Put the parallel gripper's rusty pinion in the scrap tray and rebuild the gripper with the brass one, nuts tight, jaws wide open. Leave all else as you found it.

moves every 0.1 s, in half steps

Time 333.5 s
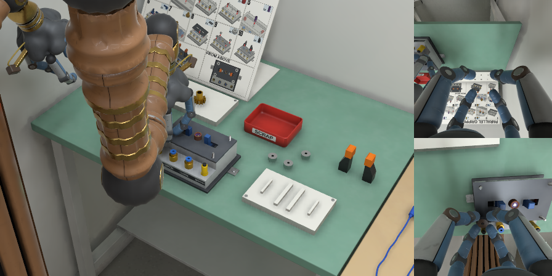C541 R476755548501600500514500401024t500478679i522500679m500522679r478500679e468693444 L417720570526588538406533488050t500535679i535500679m500465679r466500679e346678455

Ri498500500m500498500r502500500
Rt500502498i496500497m500495497r505500497
Rt500505497i492500495m500491495r510500494
Rt500506497i490500495m500489494r511500494
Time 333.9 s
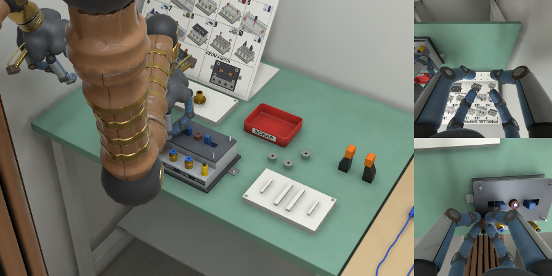C541 R476756548501600500514500401019t500480678i519500677m500519678r480500678e468693444 L417720570526588538406533488050t500535679i535500679m500465679r466500679e346679455

R500498498500496500500t500506497i491500495r511500494
R500496498500478500500
R500496498500456500500t500506497
R500498498500432500500i491499495m500490494r512501494
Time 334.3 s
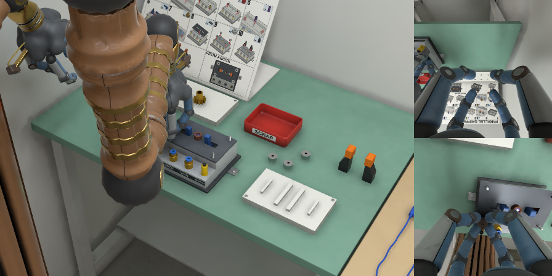C541 R476756548501600500537500407018t500480678i519500677m500519678r480500678e468693444 L417720570526588538406533488050t500535679i535500679m500465679r466500679e346679455

R500498498500416500500t500508496i488499494m500487493r514501493
R500496498500410500500t500509495i486499493m500486492r516501491
R500496498500406500500
R500498498500406500500
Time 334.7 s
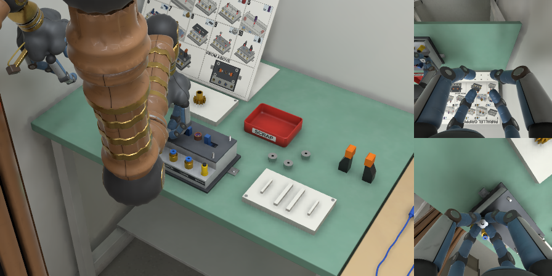C541 R476756548500600500588500453018t500481677i518500677m500518677r481500678e468693444 L417720570526588538406533488050t500535679i535500679m500465679r466500679e346678455

R500496498500408500500
R500496498500408500500
R500496498500406500500
R500496498500406500500
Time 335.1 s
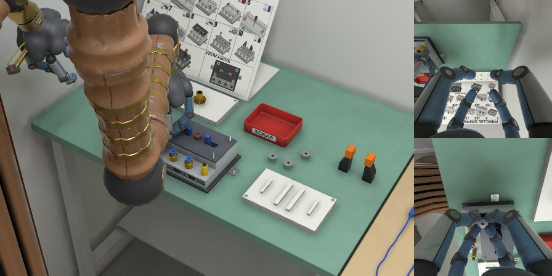C541 R476756548500600500597500522018t500481677i519500677m500518677r481500678e469693444 L417720570526588538406533488050t500535679i535500679m500465679r466500679e346678455

R500498498500408500500
R500498498500408500500
R498498498500406500500e494500501
R500498498500406500500
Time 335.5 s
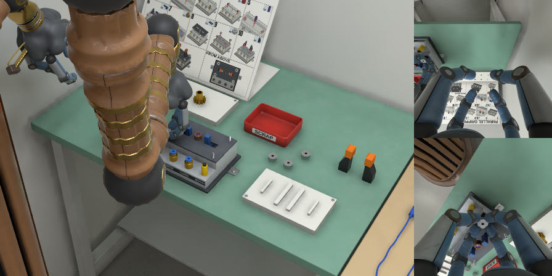C541 R476755548500600501566500575018t500481677i519500677m500518677r481500678e469693444 L417720570526588538406533488050t500535679i535500679m500465679r466500679e346678455

R498498498500408500500
R500498498500408500500
R500498498500408500500
R500498496500408500500
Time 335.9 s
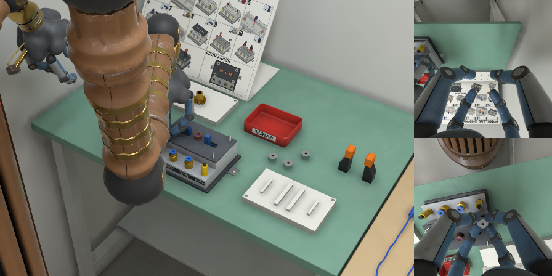C541 R476755548499600500501500600018t500481677i519500677m501518677r481500678e469693444 L417720570526588538406533488050t500535679i535500679m500465679r466500679e346679455

R500498496500406498500
R500498498500406498500
R500498498500408500500t500509495i486499492m498486493r515501492
R500498496500408500500
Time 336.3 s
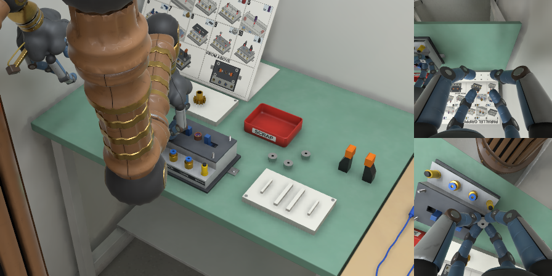C541 R476755548500600500428500570018t500481677i519500677m500518678r481500678e469693444 L417720570527588538406533488050t500535679i535500679m500465679r466500679e346679455

R500500496500408500500
R500500498500408500500
R500498498500408498500
R500498498500406498500
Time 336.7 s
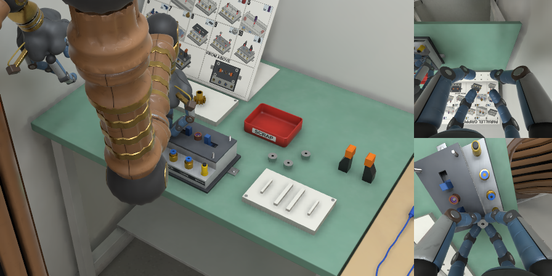C541 R476755548500600500401500515018t500481677i519500677m500518678r481500678e470693445 L417720570526588538406533488050t500535679i535500679m500465679r466500679e346679455

R500498498500406500500
R500498496500408500500
R500498496500408500500
R500498498500408500500
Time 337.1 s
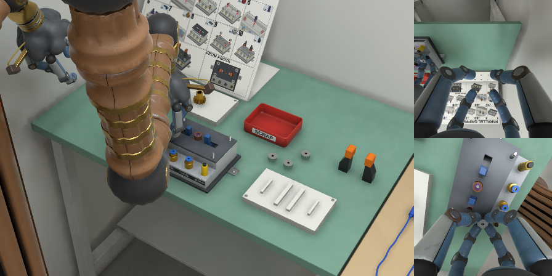C541 R476755548500600499416500446018t500481677i518500677m500518678r481500678e470693444 L417720570526588538406533488050t500535679i535500679m500465679r466500679e346679455

R500498498500408500500
R500498498500412500500
R500498498502428500500
R498496498502450500500
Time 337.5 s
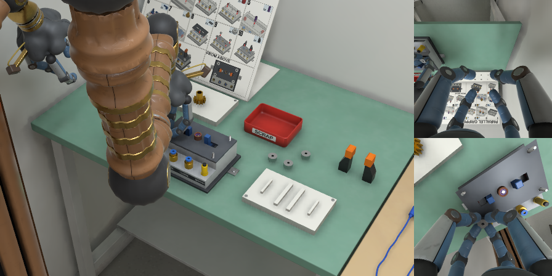C541 R476755548501600500465500406018t500481677i518500677m500518678r481500678e471693444 L417720570527588538406533488050t500535679i535500679m500465679r466500679e346679455

R498494498500474500500
R500494498
R500496498t500507496i490498494m497489494r511501494
Rt500506497i492498496m497491495r510501495
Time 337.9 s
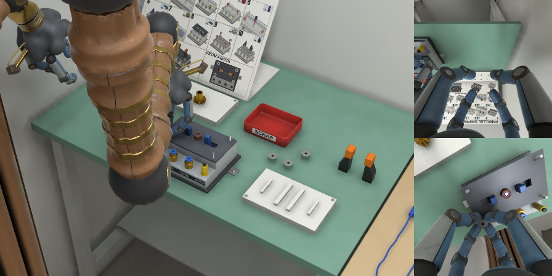C541 R476754548501600500476500403018t500481677i519500677m500518678r481500678e471693444 L417720570526588538406533488050t500535679i535500679m500465679r466500679e346679455

hold
Rm498491495
hold
hold
R500494498
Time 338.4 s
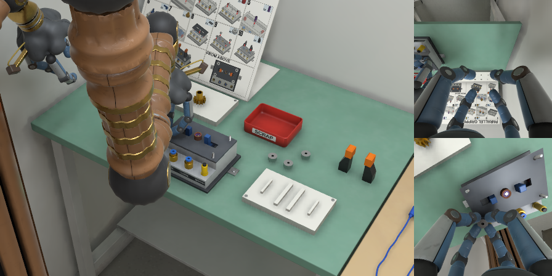C541 R476754548501600500476500403018t500480678i519500677m500518678r481500678e471693444 L417720570526588538406533488050t500535679i535500679m500465679r466500679e346679455

R500490498
R498488498
R498488498
R500488498
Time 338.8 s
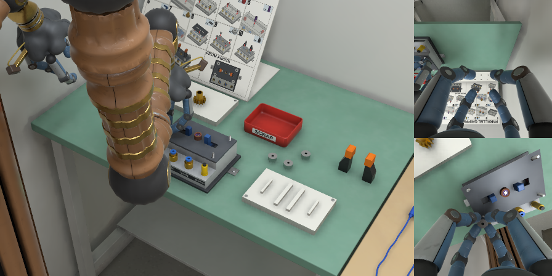C541 R475752548501600500476500403018t500480678i519500677m500518678r481500678e471693445 L417720570526588538406533488050t500535679i535500679m500465679r466500679e346679455

R500488496
R500484496
R504480496500504500500
R525482494500512500500
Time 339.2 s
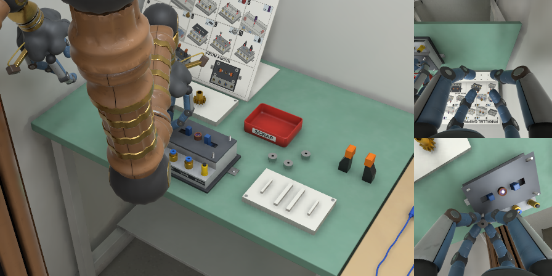C541 R476749548501600500475500403018t500480678i519500677m500518678r481500678e471693445 L417720570526588538406533488050t500535679i535500679m500465679r466500679e346679455

R547488488500520502500
R566494484500526502500
R574498483500530500500
R576500481500532498500
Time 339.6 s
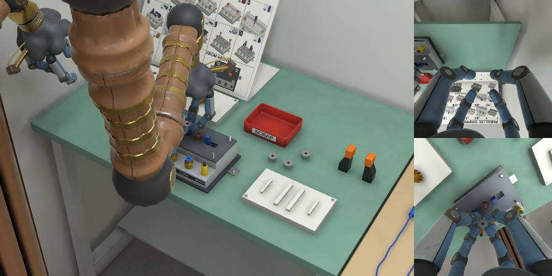C541 R491748545500600500454500411018t500480678i519500677m500518678r481500678e473693444 L417720570527588538406533488050t500535679i535500679m500465679r466500679e346679455

R576500481500532498500
R574498481500532500500t500508496i490499494m498489494r511501494
R574498481500532500500t500507496i491499495m498491495r510501495
R574498481500532498500
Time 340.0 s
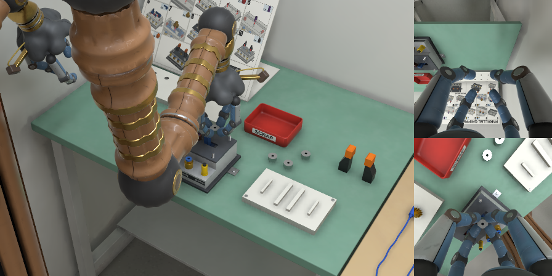C541 R508748541500600500434500425018t500481677i519500677m500518678r481500678e475693443 L417720570527588538406533488050t500535679i535500679m500465679r466500679e346678455

R574498481500532498500
R576498481500532500500
R574498483498530500500t500506497i492499496
R574500483498532498500
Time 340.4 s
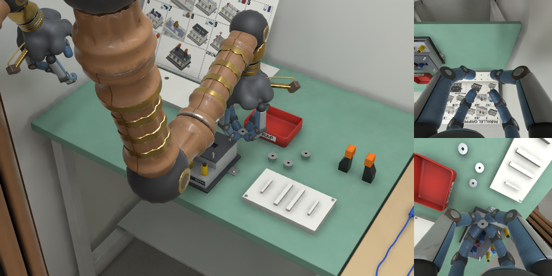C541 R523748538499600499419499441018t500481677i519500677m500519678r481500678e479692445 L417720570526588538406533488050t500535679i535500679m500465679r466500679e346678455

R574500483500532498500t500508496i490499495m498489494r512501494
R574498481500532498500t500507496i491499495m498490494r511501494
R574500479500532500500i492499496m498491495r510501495e514494517
R574498479500532500500i491499495
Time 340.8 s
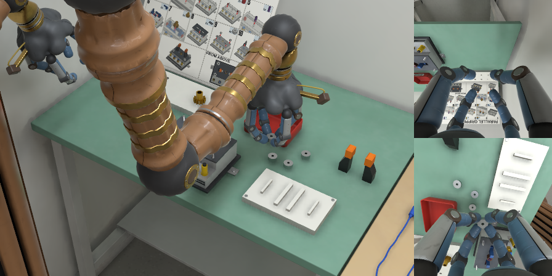C541 R541748533499600499406499466018t500481677i519500677m500519677r481500678e483691448 L417720569526588538406533488050t500535679i535500679m500465679r466500679e345678455

R572500481500530498500m498490495r511501494
R570514482500524498500t500506497i492498496m498491496r510501495
R566532484500516498500t500507496i490498495m498489494r512501494
R555550487t500509495i489498494m498487493r513501493
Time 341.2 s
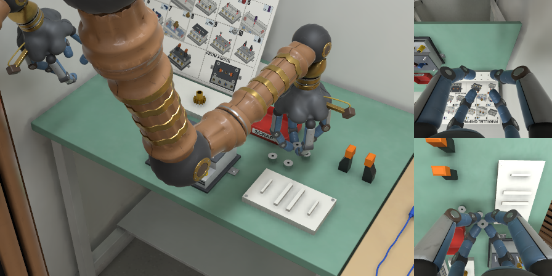C541 R557753530499600499402499481018t500481677i519500677m500518678r481500678e488689452 L417720569526588538406533488050t500535679i535500679m500465679r466500679e345678455

R543560490t500510495i487499493m498486492r515501492
R523564494
R504560496
R498544498
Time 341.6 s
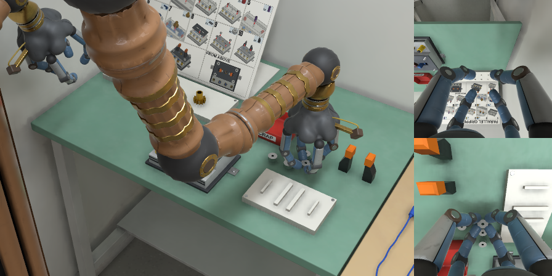C541 R561767529499600499402499481018t500481677i519500677m500518677r481500678e491688454 L417720569526588538406533488050t500535679i535500679m500465679r466500679e345678455

R496528498
R498512500
Rt500508496i490498495m498489494r512501494
Rt500506496i492498496m498491495r510501495
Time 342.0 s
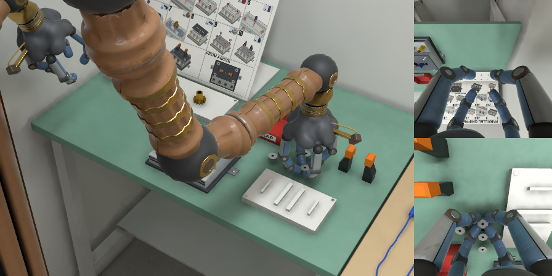C541 R561770529500600499402500481018t500481677i519500677m500518677r481500678e491688454 L417720569526588538406533488050t500535679i535500679m500465679r466500679e345678455

R498498498
hold
R498500500m498491496
R500502500
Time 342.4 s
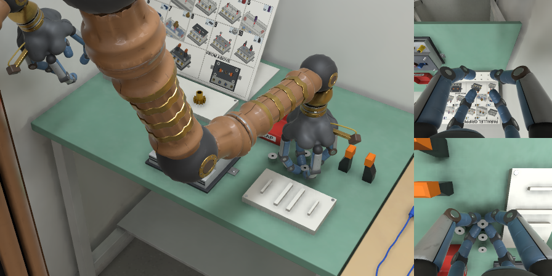C541 R561770529500600499402500481018t500481677i519500677m500519678r481500678e491688453 L417720569526588538406533488050t500535679i535500679m500465679r466500679e345678455

R500502500
R500502500
R498502500
R498502498
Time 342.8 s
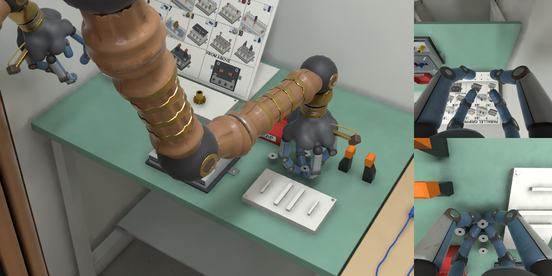C541 R561771529500600499402500481018t500481677i519500677m500519678r481500678e491688454 L417720570526588538406533488050t500535679i535500679m500465679r466500679e345678455

R498502498
R498502498
R498502498
R498504498
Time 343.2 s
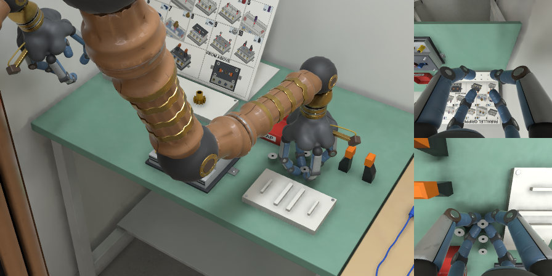C541 R561771529500600500402500481018t500481677i519500677m500519678r481500678e491688454 L417720569526588538406533488050t500535679i535500679m500465679r466500679e345678455

R498498498t500507497m498490494r511501494
Ri490499495m498489494
Rr512501494
Rt500508496
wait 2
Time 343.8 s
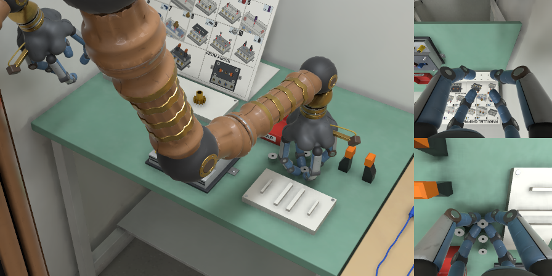C541 R561771529500600499402500481018t500481677i519500677m500518678r481500678e491688454 L417720569526588538406533488050t500535679i535500679m500465679r466500679e345678455

Rt500505497i493499497m499493496r508501496
Rt500502499i498500499m500498499r502500499
Rt500499500i501500500m500501500r499500500
Rt500499500i501500500m500501500
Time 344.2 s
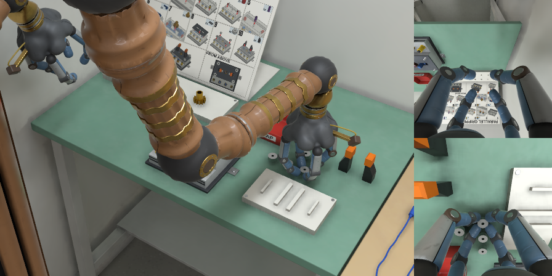C541 R561771529500600499402500481021t500479678i520500678m500520678r480500678e491688454 L417720569526588538406533488050t500535679i535500679m500465679r466500679e345678455

Rt500498500i502500500m500502500r498500500
Rt500498500i502500500m500502500r497500500
Rt500497500i503500500m499503500r496500500
Rt500498500
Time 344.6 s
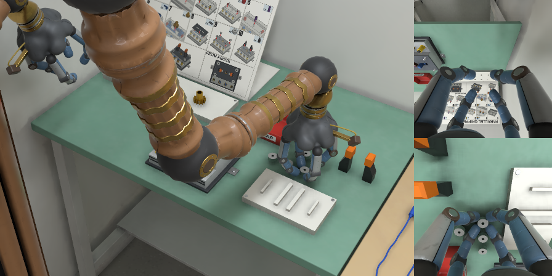C541 R561771529500600499402500481026t500476678i523500678m500522678r477500678e491688454 L417720569526588538406533488050t500535679i535500679m500465679r466500679e345678455

hold
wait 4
R500496500
R500492500
R500484500t500499500i501500500m500502500r499500500
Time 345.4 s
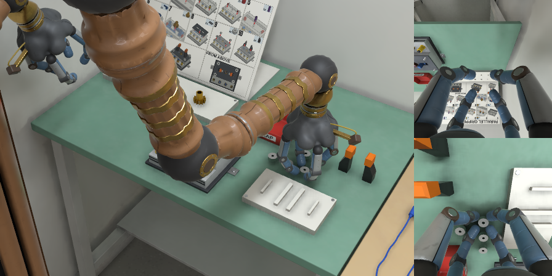C541 R561770530500600499402500481028t500476678i524500678m499523678r475500678e491688454 L417720569526588538406533488050t500535679i535500679m500465679r466500679e345678455

R498474498t500498501i502500501r498500501
R498466498m501503501
R498466498i502500501
R498478498
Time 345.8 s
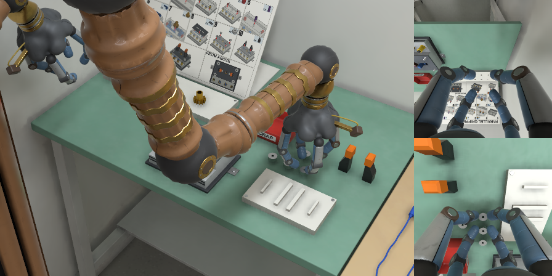C541 R561764529500600500402500481032t500474679i526500679m500526679r474500679e491688453 L417720569526588538406533488050t500535679i535500679m500465679r466500679e345678455

Rt500499500m500501500
hold
hold
R498488498500506500500t500497500i504500500m500503500r496500500
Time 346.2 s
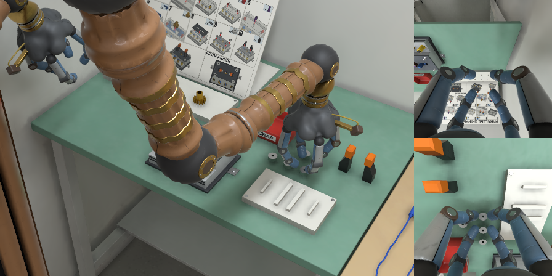C541 R561763529500600499402500481034t500473679i526500679m500527679r474500679e491688453 L417720570526588538406533488050t500535679i535500679m500465679r466500679e345678455

R494474499500512500500t500491500i509500500m500509500r491500500
R488460499500518500500t500486500i514500500m500514500r486500500
R484448497500524500500t500484500i517500500m500517500r483500500
R480442498500530500500t500483500i518500500m500518500r481500500
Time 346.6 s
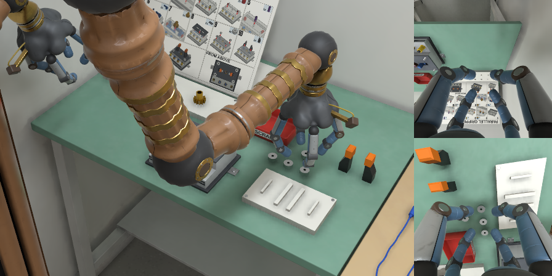C541 R559754529500600500400500497065t500457679i542500679m500542679r458500679e489689452 L417720569526588538406533488050t500535679i535500679m500465679r466500679e345678455

R474446504500534500500t500483500i519500500m500519500r481500500
R469464507500536502500t500482500i519500500m500519500r481500500
R465480507500536502500t500483500i519500500m500519500r482500500
R463490507500536502500t500483500i518500500m500518500r482500500
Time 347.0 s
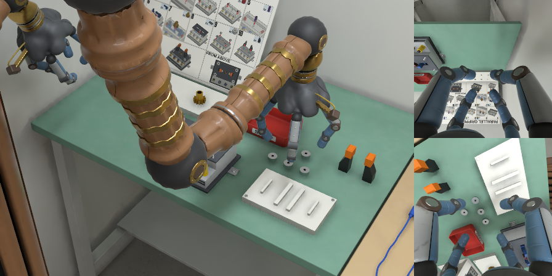C541 R552747531500600500403500525111t500434679i565500679m500565679r436500679e486689451 L417720570526588538406533488050t500535679i535500679m500465679r466500679e345678455

R463496509500534500500t500483500i518500500m500518500r481500500
R463498509500534500500t500482500i518500500m500518500r481500500
R461498508500536502500t500482500i519500500m500519500r481500500
R461496508500536502500t500482500i519500500m500519500r482500500
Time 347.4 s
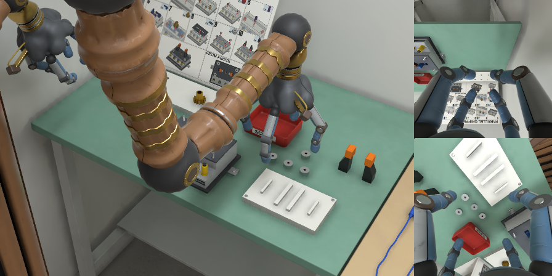C541 R544746533500600500414500550157t500411679i588500679m500588679r412500679e483690450 L417720569526588538406533488050t500535679i535500679m500465679r466500679e346678455

R461498508500534500500t500484500i518500500m500518500r482500500
R461498508500534500500t500482500i518500500m500518500r483500500
R461498506500536502500t500489500i513500499m500513499r487500499
R463498509500536502500t500494500
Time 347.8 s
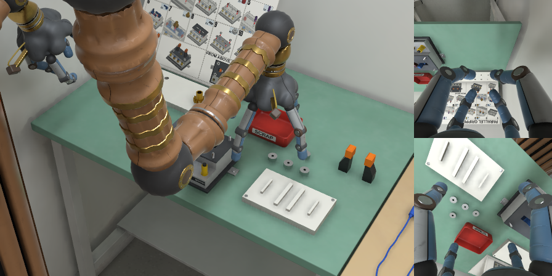C541 R535746535500600500431500572195t500392679i608500679m500608679r392500679e480691448 L417720570526588538406533488050t500535679i535500679m500465679r466500679e346678455

R463498509500534500500t500498500m500502500
R463496509500534500500r499500500
R463496509500534500500
R463496509500534502500
